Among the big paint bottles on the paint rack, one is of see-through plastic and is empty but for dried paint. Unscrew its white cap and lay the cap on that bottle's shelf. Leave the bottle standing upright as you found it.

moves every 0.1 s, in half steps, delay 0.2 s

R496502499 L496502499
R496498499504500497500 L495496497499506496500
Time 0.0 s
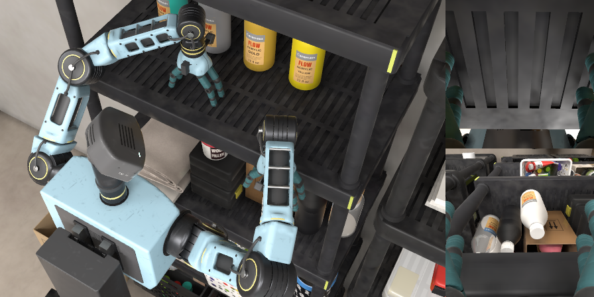C552 R521789446500600500415500552112t519434631i519566631m481566631r481434631e510759374 L473776518500600500585500448112t519566631i519434631m481434631r481566631e403752514

R493490495509500492500t500501500i500499500m500499500r500501500 L490486490497512493500
R488474492519494480500t500504501i500494502m500494502r500506502 L481470475493530483500
R482456491529486468500t500515504i500477505m500477505r500523505 L470452461487550472500
R480438492536466455500t500504500i500496500m500496500r500504500 L464446450479570463500
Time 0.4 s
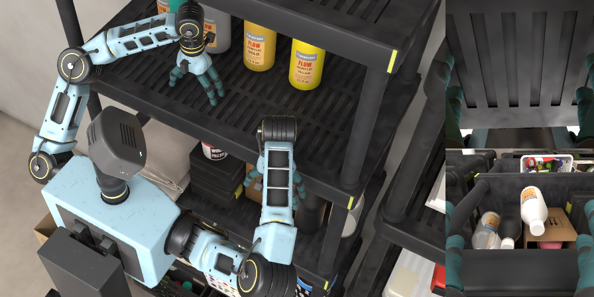C552 R521787446504600505414501552112t519435631i519564632m481564632r481436632e509760372 L473774517504600498581495442112t519566631i519434631m481434631r481566631e400752515

R485422495538444444500t500503499i500499498m500499498r500501498 L461448446473586462500
R493416497531426435500t500505497i500499496m500499496r500501496 L467458445471590467500
R504418501519416429500t500503499i500501499m500501499r500499499 L474472448474586472500e488526533
R510426500506412426500t500512502i500481502m500481502r500519502 L479484451480578477500e497522525
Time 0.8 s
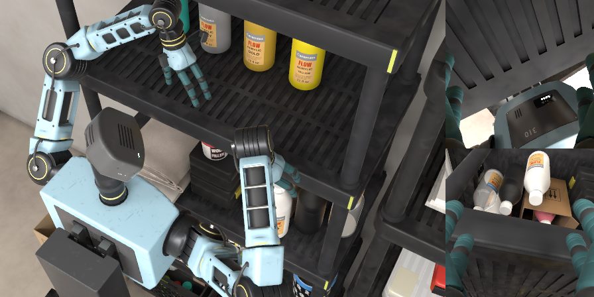C552 R518774445529591531406521527097t519443632i519556632m481556632r481444632e509767365 L467765507520596479543472414112t519566631i519434631m481434631r481566631e392754521

R512430498496414421500t500504500i500496500m500496500r500504500 L479492451484570481500
R509434496489418417500t500510499i500492499m500492499r500508499 L479494451488564482500
R507436495485422411500i500496498m500496498r500504498 L479494451491558483500
R509438494483428408500t500503500i500493499m500493499r500507499 L479490451492554481500
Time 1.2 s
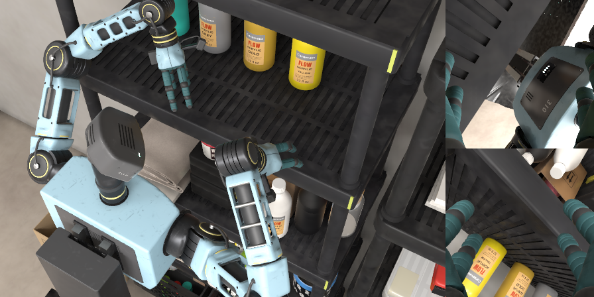C552 R521761446545573551424561480079t519453632i519547632m481547632r481453632e515773365 L464762499518590461499460408112t519566631i519434631m481434631r481566631e391757525

R511438494478432406500t500509500i500486499m500486499r500514499 L479486453492550477500
R511440494474438403500t500503500i500496500m500496500r500504500 L479482453493544473500
R511442496471442400500t500514498i500482498m500482498r500518498 L479478455492540467500
R511444496471448398500t500499500i500503500m500503500r500497500 L479474453491534463500
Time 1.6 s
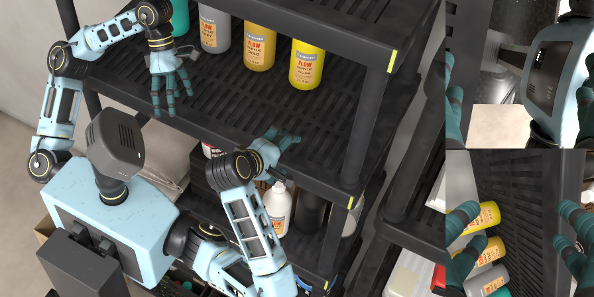C552 R524749446555552566482584449060t519461631i519537631m481537631r481463631e519778366 L461759490517586452466459415112t519566631i519434631m481434631r481566631e392760527

R513444494470454396500 L481474451493530461500e478510512
R513444494468462394500 L486484446500520455500
R513444492465468390500 L491496441507510450500
R511448492466474396500 L495512440515496448500
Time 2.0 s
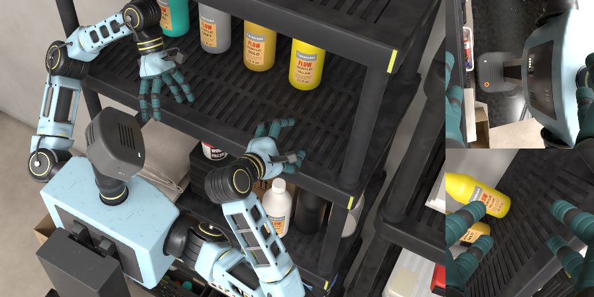C552 R526738445559529575547564439061t519461631i519538631m481538631r481462631e524783368 L458755482527579445442468425112t519566631i519434631m481434631r481566631e388761529

R511454494470480406500 L499526441521484449500
R509466494477486429500 L501532451521480458500
R506478497485492450500 L504530465516480468500
R502488498493496473500 L502520479510486480500
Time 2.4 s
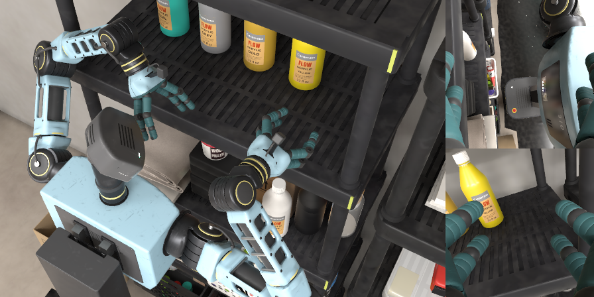C552 R528729444559510580579515440063t519460631i519539631m481540631r481460631e528787370 L459758472552573456440495420112t519566631i519434631m481434631r481566631e378762531

L501512492
R500500500499500496500
hold
R498502498
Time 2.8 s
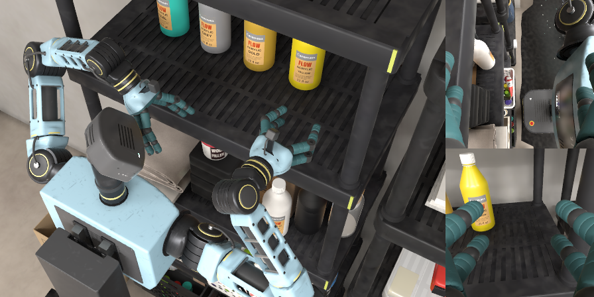C552 R529728444559506581581503441063t519460631i519540631m481540631r481460631e529788371 L460760470561570463445503416112t519566631i519434631m481434631r481566631e374762530

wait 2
R495502497 L495502497
R493502495 L493502497
L493504495
hold
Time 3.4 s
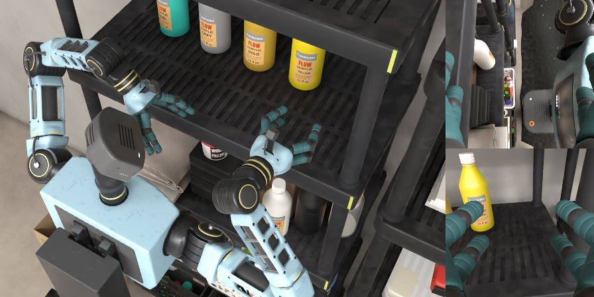C552 R529728444559506581581503441063t519460631i519540631m481540631r481460631e529788371 L459760470561570463445503416112t519566631i519434631m481434631r481566631e374762531

hold
hold
hold
Le481486487
Le465474474
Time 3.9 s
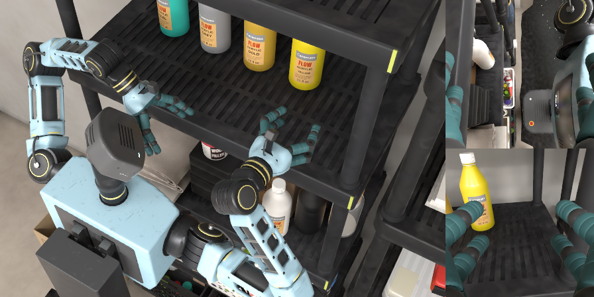C552 R529728444559506581581503441063t519460631i519540631m481540631r481460631e529788371 L459761470561570463445503416112t519566631i519434631m481434631r481566631e374762531

R495502497 Le452464462
Le452464458
Le458468459
hold
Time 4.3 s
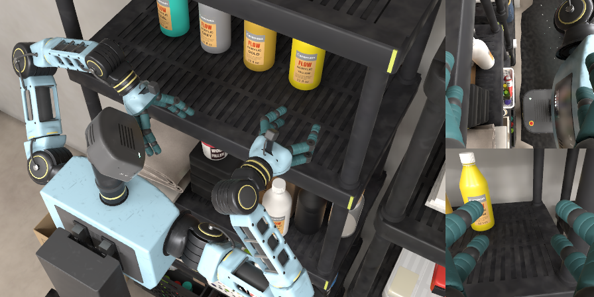C552 R529728444559506581581503441063t519460631i519540631m481540631r481460631e529788371 L459761470561570463445503416112t519566631i519434631m481434631r481566631e367757525

L498500500
hold
hold
hold
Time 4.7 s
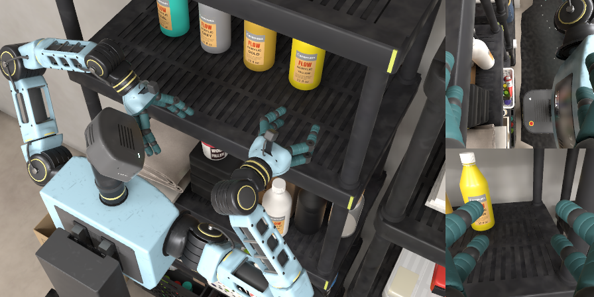C552 R529728444559506581581503441063t519460631i519540631m481540631r481460631e529788371 L459760470561570463445503416112t519566631i519434631m481434631r481566631e364754522

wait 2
R498506498 L498508498
R498514498e502510502 L498514498e500510498
R498522498e500520502 L498522498e500520498
R498530498e498528500 L497530496e500530498
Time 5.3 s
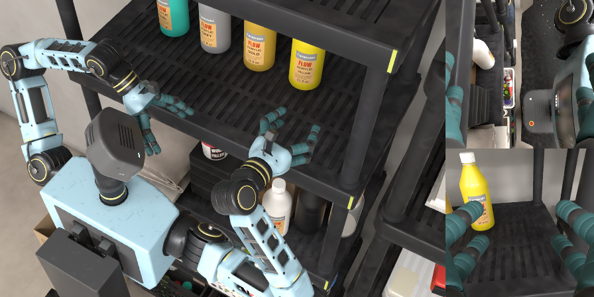C552 R529729444559506581581503441063t519460631i519540631m481540631r481460631e529789371 L459761470561570463445503416112t519566631i519434631m481434631r481566631e364755522

R495536497e498534498 L497538496e502538500
R495546497e498542498 L496546499e502544500
R498552498e500550500 L496552499e500550502
R498560498e505556505 L498560498e500554502
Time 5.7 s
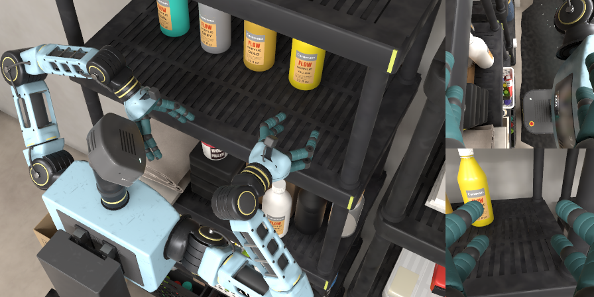C552 R529735444559506581581503441063t519460631i519540631m481540631r481460631e529795371 L459767470561570463445503416112t519566631i519434631m481434631r481566631e363761522

R498562498e507558505 L498564498e500556502
R498562498e505556503 L498562498e500556502
R498558498e500554502 L498558498e500554502
R497554496e498550498 L498554498e502552502
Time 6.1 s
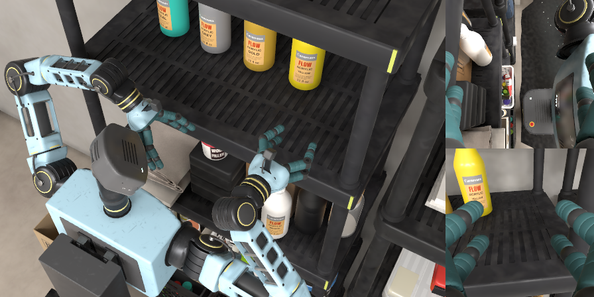C552 R529745444559506581581503441063t519460631i519540631m481540631r481460631e530805372 L459778470561570463445503416112t519566631i519434631m481434631r481566631e363770522

R497552496e498548498 L498552498e502550500
R497552496e500548500 L498552498e502550500
R496554499e500550502 L496554499e500552500
R496556499e500552500 L496556499e500554502
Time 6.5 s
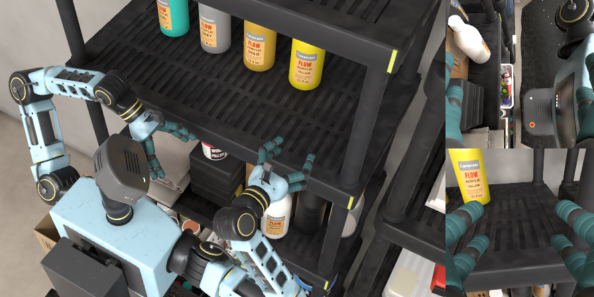C552 R529754444559506581581503441063t519460631i519540631m481540631r481460631e530814372 L459787470561570463445503416112t519566631i519434631m481434631r481566631e363779522

R498554498e498550498 L496552499e502552502
R498550498e498548498 L497550496e502550500
R498552498e498548500 L497552496e502550500
R498552498e498548500 L498554498e502552500
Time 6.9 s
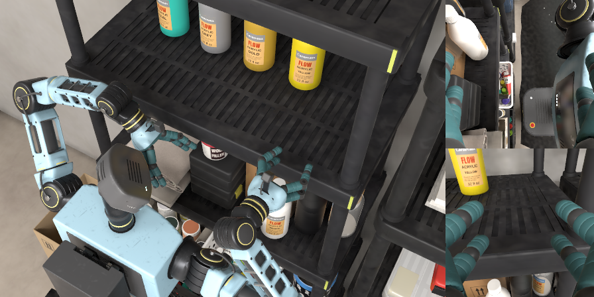C552 R529764444559506581581503441063t519460631i519540631m481540631r481460631e530823372 L459796470561570463445503416112t519566631i519434631m481434631r481566631e363788522

R497552496e498548498 L498552498e502552500
R498554498e500550498 L498554498e502552502
R498550498e498546498 L498550498e502550500
R498552498e500550500 L498554498e502552502
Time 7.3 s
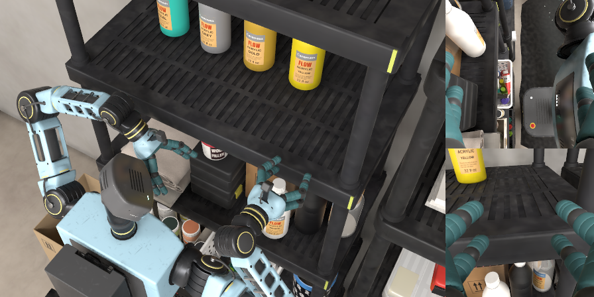C552 R529773444559506581581503441063t519460631i519540631m481540631r481460631e530832372 L459805470561570463445503416112t519566631i519434631m481434631r481566631e363797522

R498552498e498548498 L498552498e502552500
R495556497e500552500 L498556498e502552502
R497550496e498548498 L498550498e502550500
R498552498e500550500 L498552498e500550500
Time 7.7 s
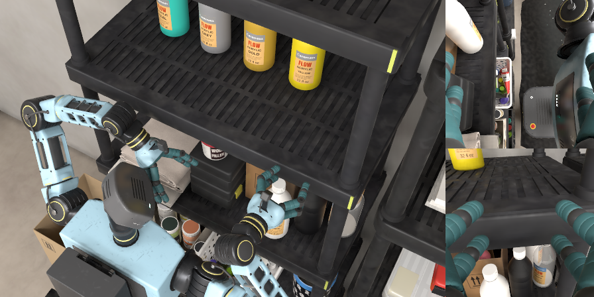C552 R529782444559506581581503441063t519460631i519540631m481540631r481460631e530841372 L459814470561570463445503416112t519566631i519434631m481434631r481566631e363806522

R498552498e498548500 L498552498e502550500
R498552498e498548498 L498552498e502550500
R498552498e500548500 L498552498e502552502
R498550498e498548498 L498552498e502550500
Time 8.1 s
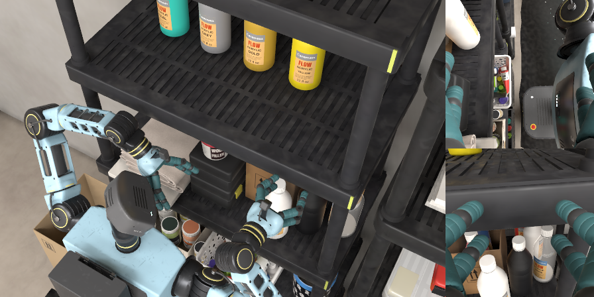C552 R529790444559506581581503441063t519460631i519540631m481540631r481460631e530850372 L459823470561570463445503416112t519566631i519434631m481434631r481566631e363815522

R498552498e500550500 L498554498e500552500
R498554498e498550498 L498554498e500552500
R498554498e500550500 L496554499e500552502
R498550498e498546498 L498550498e502550502
